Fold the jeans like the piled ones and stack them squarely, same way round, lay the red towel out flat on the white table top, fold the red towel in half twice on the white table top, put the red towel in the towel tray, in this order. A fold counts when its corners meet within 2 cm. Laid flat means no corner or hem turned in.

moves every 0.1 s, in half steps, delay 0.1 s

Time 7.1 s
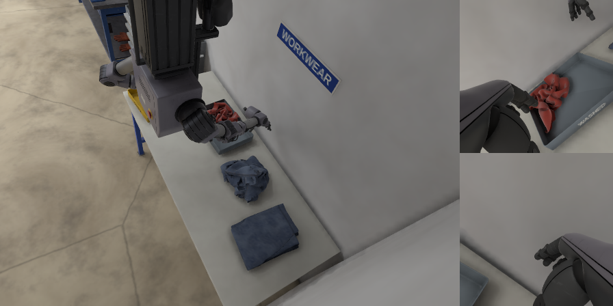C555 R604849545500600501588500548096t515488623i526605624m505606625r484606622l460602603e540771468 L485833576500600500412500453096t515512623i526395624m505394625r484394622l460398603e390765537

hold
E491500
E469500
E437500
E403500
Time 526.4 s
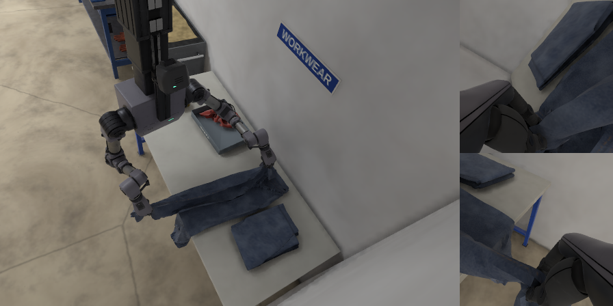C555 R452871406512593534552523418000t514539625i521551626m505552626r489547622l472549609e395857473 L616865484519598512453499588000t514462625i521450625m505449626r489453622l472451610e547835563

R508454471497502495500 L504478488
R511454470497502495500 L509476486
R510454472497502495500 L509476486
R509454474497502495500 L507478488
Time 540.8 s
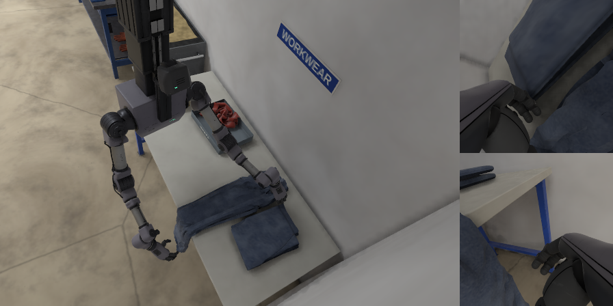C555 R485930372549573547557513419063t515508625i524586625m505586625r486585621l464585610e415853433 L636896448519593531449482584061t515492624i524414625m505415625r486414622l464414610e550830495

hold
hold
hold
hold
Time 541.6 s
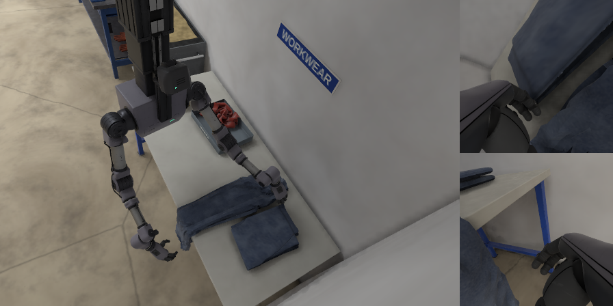C555 R482928371549574546557513419063t515508625i524586625m505586625r486585621l464585610e413853433 L636892447519594529449484585064t515492624i524414625m505411625r486414622l464414610e549831496

R450454482498502499500 L490444502489504501500m500503500
R455458486497502497500 L486444504489504501500
R455464492494502498500 L478446508490502500500
R455472504493502499500 L463454516492502501500m500501500
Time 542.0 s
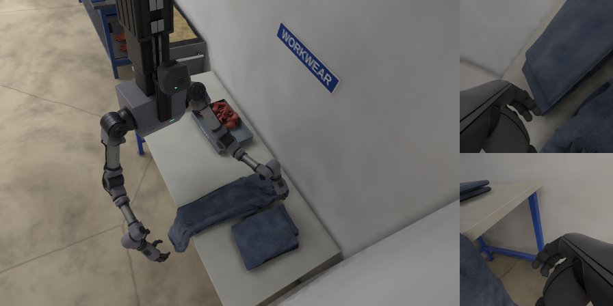C555 R473918367551574544556510418063t515508625i524586625m505586625r486585621l464585610e401853435 L634881448520596521451491587063t515492624i524414625m505414625r486414622l464414610e548836503

R455478514493502499500 L452456520493502502500
R458482520493500499500 L449458521493502502500
R458482520492500501500 L448456519493500502500
R458482517492500501500 L448458519493500502500
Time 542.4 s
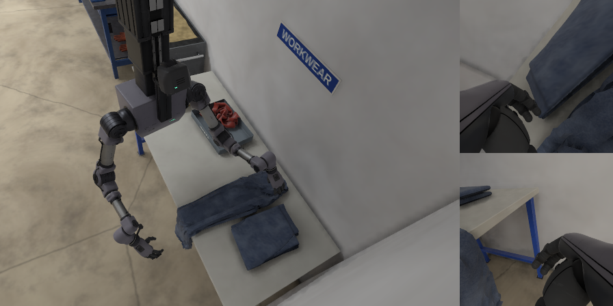C555 R463914370551577539555506417063t515508625i524586625m505586625r486585621l464585610e389852440 L624871451520597515453496588062t515492624i524414625m505414625r486414622l464414610e544842513

R458482517493500502500 L449456521493500502500
R458482517493500499500 L449456521493502502500
R459482515493502499500 L449456521494502501500
R458480517492502501500 L449456521494500501500
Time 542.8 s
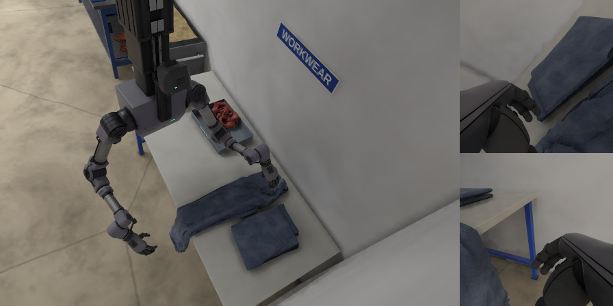C555 R454910373551579534555501416063t515508625i524586625m505586625r486585621l464585610e377849444 L613862455520598510453501588062t515492624i524414625m505414625r486414622l464414610e540846522

R459480518492500501500 L449456521493500502500
R459482518492500501500 L452456520493502502500
R463484516493500499500 L455460520495502503500
R477490509 L471474513
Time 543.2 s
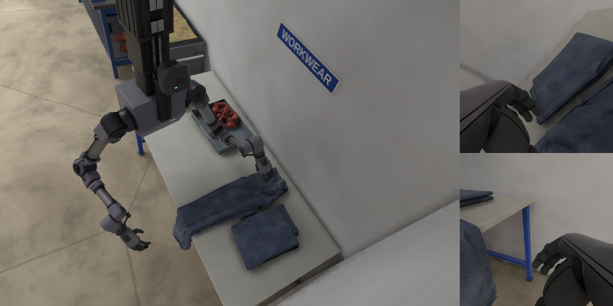C555 R446906377550582528554496416063t515508625i524586625m505586625r486585621l464585610e365844447 L603852460520598505454505589062t515492624i524414625m505414625r486414622l464414610e538848530

hold
R501498498500500500500 L501498498
L501500498500500500500
hold
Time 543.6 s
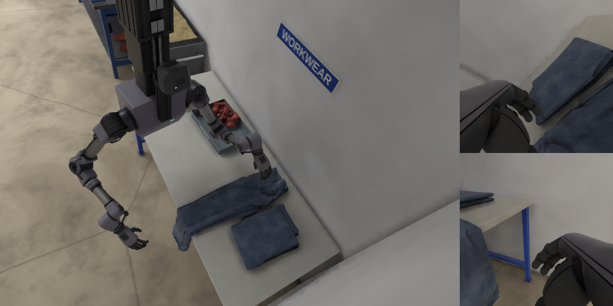C555 R444905378550582528554495416063t515508625i524586625m505586625r486585621l464585610e360841448 L600850461518598504454505589062t515492624i524414625m505414625r486414622l464414610e538848532

hold
hold
hold
hold
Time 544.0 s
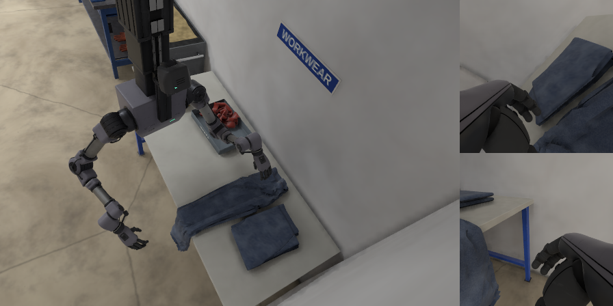C555 R444905378550582528554495416063t515508625i524586625m505586625r486585621l464585610e360841448 L600850461519598504454505589062t515492624i524414625m505414625r486414622l464414610e538848532

hold
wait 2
B499499501
B499495505
B498489511
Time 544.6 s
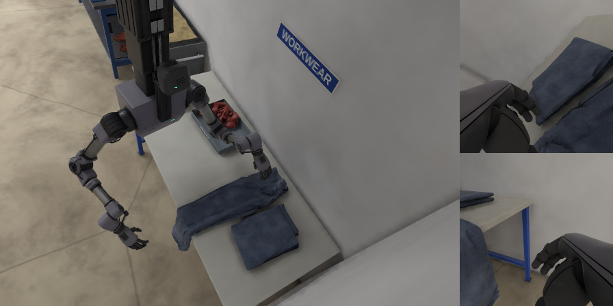C555 R444905378550582528554495416063t515508625i524586625m505586625r486585621l464585610e360841448 L600850461519598504454505589062t515492624i524414625m505414625r486414622l464414610e538848532

B497483518
B496477525
B495471531
B494465537
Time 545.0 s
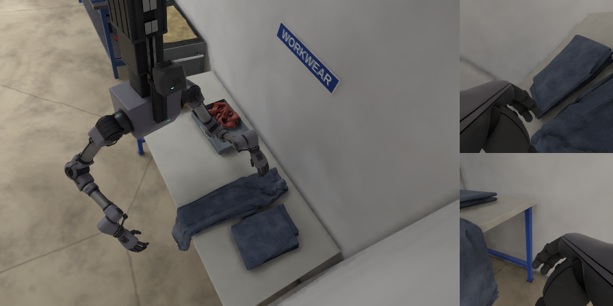C555 R444905374548582531559495419063t515508625i524586625m505586625r486585621l464585610e358841441 L595850466518598505449505586062t515492624i524414625m505414625r486414622l464414610e531848533

B494460542
B493454548
B493449553
B492444558
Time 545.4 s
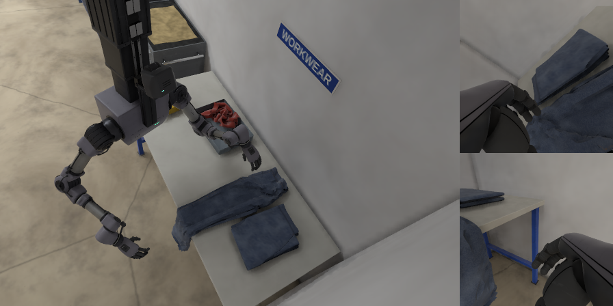C555 R447905364543582538570495429063t515508625i524586625m505586625r486585621l464585610e350841415 L582850478517598508437505577062t515492624i524414625m505414625r486414622l464414610e506848534

B492441561
B491438565
B491433571
B491430574
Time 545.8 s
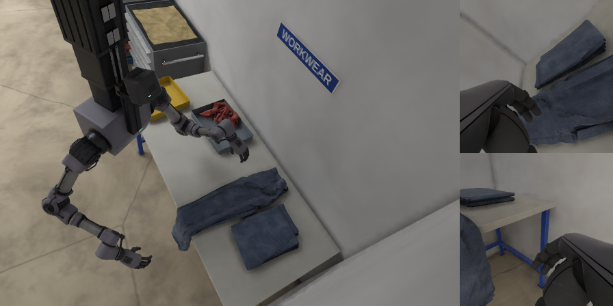C555 R451905352535582545583495444063t515508625i524586625m505586625r486585621l464585610e347841384 L563850490516598511423505564062t515492624i524414625m505414625r486414622l464414610e477848531

B491429574
B491427576
B491424579
B491423581
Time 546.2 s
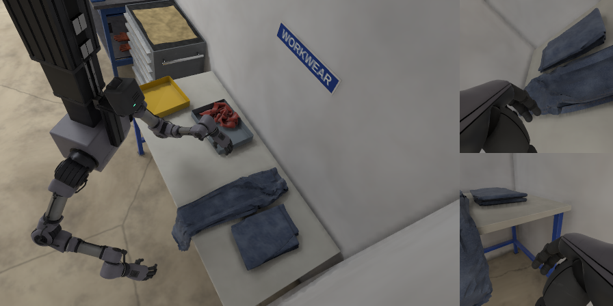C555 R458905341526582551592495461063t515508625i524586625m505586625r486585621l464585610e349841357 L541850497513598513412505548062t515492624i524414625m505414625r486414622l464414610e454848523

B491424580
B491425579
B491425578
B491427576
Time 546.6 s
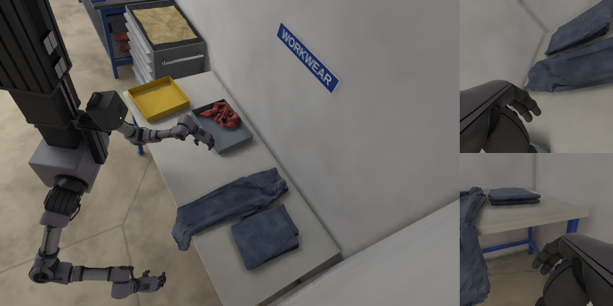C555 R469905329513582556598495483063t515508625i524586625m505586625r486585621l464585610e360841320 L514850501510598516404505526062t515492624i524414625m505414625r486414622l464414610e423848506

B491427577
B491430574
B491433570
B491436567
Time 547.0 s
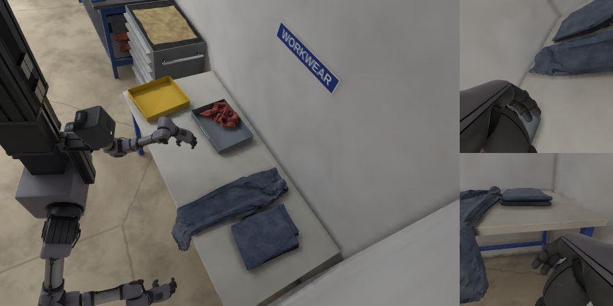C555 R482905322501582557600495505063t515508625i524586625m505586625r486585621l464585610e377841288 L488850498506598518400505505062t515492624i524414625m505414625r486414622l464414610e398848483

B492441562
B493445558
B493448554
B493454548
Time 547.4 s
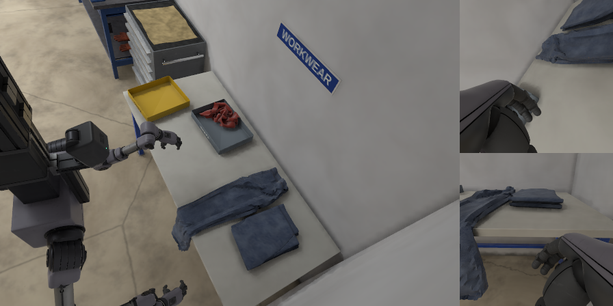C555 R494905317491582557597495523063t515508625i524586625m505586625r486585621l464585610e398841265 L468850492503598519401505487062t515492624i524414625m505414625r486414622l464414610e381848460

L499500502 B493459544
B494464538
B495470532
B496476526
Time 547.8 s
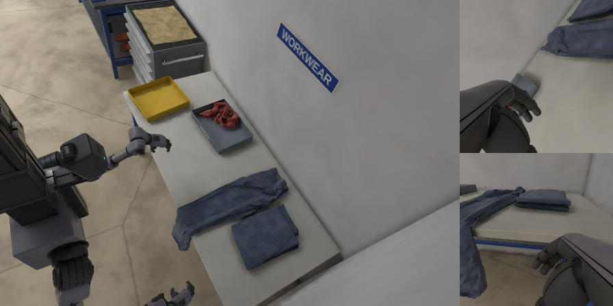C555 R502905315484582555594495534063t515508625i524586625m505586625r486585621l464585610e414841251 L455850486500598519403505475062t515492624i524414625m505414625r486414622l464414610e372848443

B497482520
B498488513
B499494506
hold
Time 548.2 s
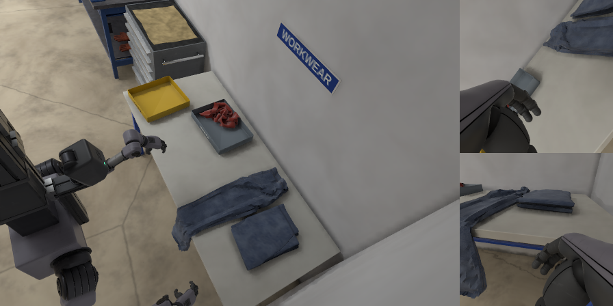C555 R506905315481582554592495539063t515508625i524586625m505586625r486585621l464585610e423841245 L450850483499598519405505470062t515492624i524414625m505414625r486414622l464414610e369848434

hold
hold
hold
R493506500507508495500t500499500i500501500m500501500r500501500l500501500 L488518477497506494500
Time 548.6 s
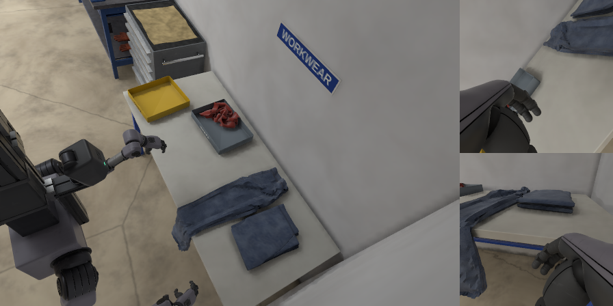C555 R506905315481582554592495539063t515508625i524586625m505586625r486585621l464585610e423841245 L450850483499598519405505470062t515492624i524414625m505414625r486414622l464414610e369848434

R486510504512518491500t500495500i500504500m500504500r500505500l500502500 L476534457494512487500t500504500i500497500m500496500r500496500l500499500
R476516502515522490500t500492500i501508500m500508500r499508500l499504499 L465546445490514485500t500507500i501493500m500493500r499493500l499496499
R479516504516522488500t500490500i501510500m500510500r499510500l498508497 L465544445489514482500t500510500i501490500m500490500r499490500l498493498
R485514505516522488500t500489500i501510500m500511500r499511500l498510496 L469544445489514482500t500511500i501489500m500490500r499490500l498490496
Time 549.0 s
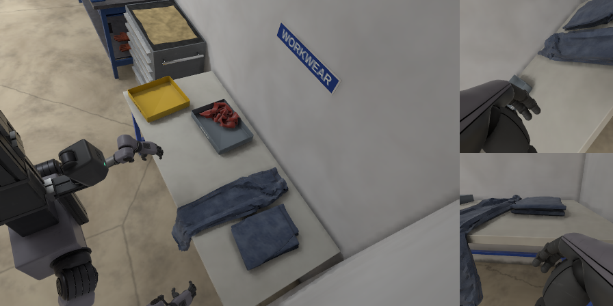C555 R503907316493578562595487528075t515502625i525592626m505592625r485592621l463589609e417842246 L445857475508599514403512477072t515497624i524409626m505409625r485409622l463412609e356849432

R485514505516524488500t500489499i501509500m500511500r499511500l498510495 L470544444489514482500t500511500m500489500r499490500l498490496
R482516503516522488500t500491498m500509500r499506500l498508496 L472544445489512482500t500510499i501492499m500490500r499492500l498493497
R484514504513520489500i501505499r500505500 L473544450488510484500r499493500l499493497
R492510507507512495500r500503500 L481548464485500487500i500496499
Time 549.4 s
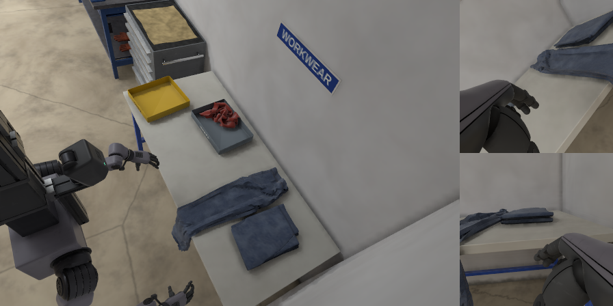C555 R501910317510570571597476510096t515489623i526603625m505605625r484603621l460601604e408844250 L440866463521597506404522484096t515511623i526397625m505396626r484397622l461401605e335846429

R497506510 L489548480482488487500
R501504510501500503500 L493552484479482488500i500499500
R500506507 L493552484478482490500
R498506508 L492550486478482490500
